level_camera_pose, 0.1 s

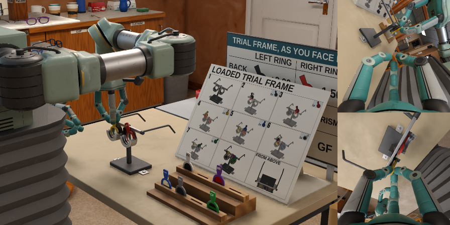R -159 486 1448, 6 100 2, -76 5 -65, 2, tips 0 -11 147, 6 5 147, -7 5 145. L -274 530 1498, 78 11 -62, 9 -99 -6, 11, tips 0 14 147, 12 -7 146, -12 -7 146. Base. Camera 633, 0 31 95, 100 0 0
R460621612506600502424505435002t500500500i500500500m500500500 L431632625578511438509401494011t500500500i500500500m500500500 B500500500

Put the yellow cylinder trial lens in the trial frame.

R460622612505600501424505435006t500498499i502501499m497501499 L431632625578511438509401494012t500500499
